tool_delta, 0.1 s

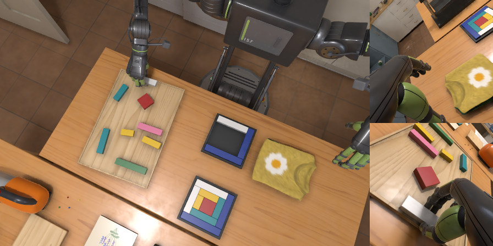R -183 988 460, -1 100 -5, -26 -5 -97, 21, tips 15 24 124, 24 62 125, 6 60 125, -10 40 64, -21 39 58. L 456 722 133, 0 100 0, 41 0 91, 96, tips 15 12 123, 21 -106 124, 4 -106 125, -13 -107 122, -28 -104 102. Base. Camera 1014, -1 96 26, 100 1 0

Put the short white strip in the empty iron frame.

R500500494500500500485t501512497i499494498m500494497r500500497l501501497 L500500500
